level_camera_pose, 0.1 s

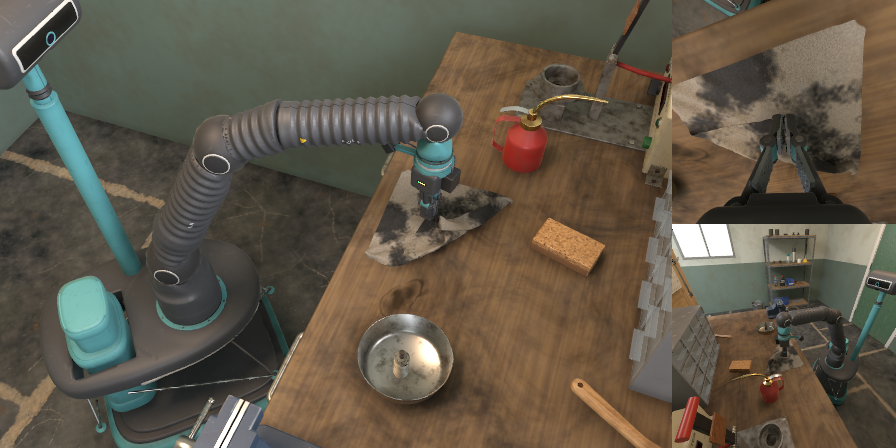R 125 963 786, 0 100 0, 60 0 80, 2. Camera 1804, -4 78 62, 100 5 0
R531741446500600500560500580002

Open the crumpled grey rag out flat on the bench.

R532737445500600500553500585000
